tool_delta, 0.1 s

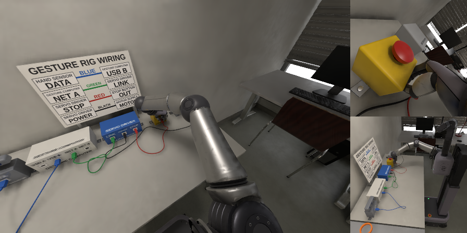R -86 511 513, -2 100 3, 85 0 52, 7, tips 9 30 103, 20 49 105, 5 49 105, -8 37 47. Base. Camera 559, 0 69 73, 100 0 0

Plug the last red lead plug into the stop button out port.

R498498500500501499493t506522490i498488496m499487494r500500500 B500500500
